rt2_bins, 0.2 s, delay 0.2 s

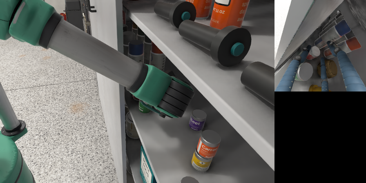R 399 516 91, -62 66 -41, -29 30 91, 69. Camera 680 -43 491, -38 72 -58, 88 48 2

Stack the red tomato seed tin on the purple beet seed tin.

0 123 132 120 128 128 128 118
